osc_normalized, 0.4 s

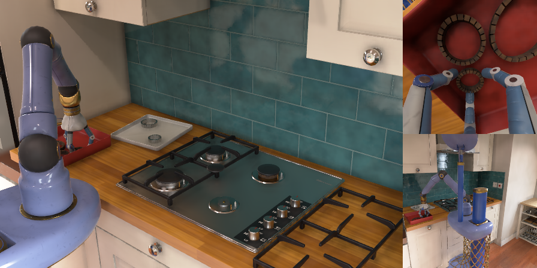R 393 329 14, 0 0 -100, 86 50 0, 51, tips 0 -33 147, 30 17 147, -29 17 146. Base. Camera -596 -1206 882, 67 61 -42, 66 -75 -3

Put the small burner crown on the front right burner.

[0.000, 0.000, 0.000, 0.000, 0.000, 0.000, 0.18, 0.000, -0.020, 0.001, 0.006, 0.004, 0.000, -0.015, 0.008, 0.001, 0.000, 0.000, 0.000]
